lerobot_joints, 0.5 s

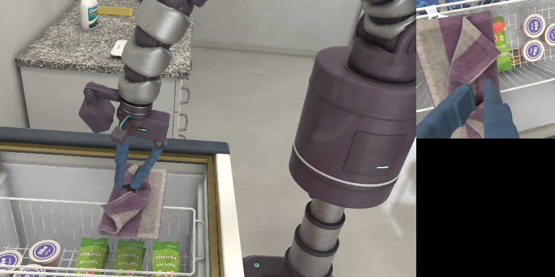R joints 70 21 2 20 -9 10 115, 207 -587 898, 0 -15 -99, -1 -99 15, 16. Torso joints 326. Camera 901 -467 1462, -85 7 -53, 2 99 10
{"j1.pos": 69.6, "j2.pos": 20.6, "j3.pos": 2.0, "j4.pos": 20.2, "j5.pos": -8.8, "j6.pos": 9.9, "j7.pos": 114.9, "grip.pos": 14, "t1.pos": 326.2}

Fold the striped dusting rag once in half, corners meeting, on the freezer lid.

{"j1.pos": 65.6, "j2.pos": 25.0, "j3.pos": 6.6, "j4.pos": 13.3, "j5.pos": -3.4, "j6.pos": 17.7, "j7.pos": 104.0, "grip.pos": 14, "t1.pos": 326.2}
